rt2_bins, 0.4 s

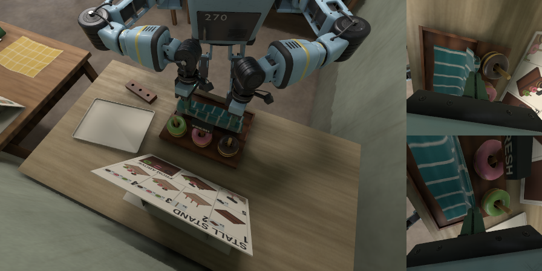R 487 -153 913, 20 -7 -98, 91 -35 21, 2. L 555 23 915, 20 -7 -98, 91 -35 21, 2. Base. Camera 893 -80 1509, -42 -1 -91, -4 100 0

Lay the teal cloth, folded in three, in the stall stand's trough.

0 123 130 126 125 120 128 248 122 130 127 125 120 128 248 128 128 128
